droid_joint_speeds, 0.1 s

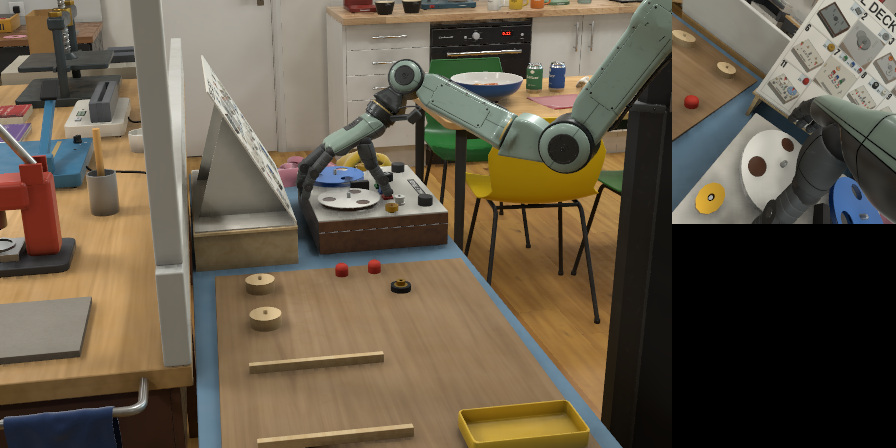R joints 91 25 88 26 -81 -34, 184 -625 100, 8 -3 -100, 61 -79 7, 115, tips 20 -31 137, 27 138 141, 5 140 142, -16 139 137. Torso joints 720. Base. Camera 1725 138 656, -84 -43 -34, -45 89 -2

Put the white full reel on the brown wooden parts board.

[0.00, 0.00, -0.01, 0.00, 0.00, 0.00, 0.00, 0.000, 0.000, 0.000, 0.000, 0.000, 0.000, 0.000, 0.000, 0.000, 0.000, 0.000, 0.000, 0.000, 0.000, 0.000, 0.00]
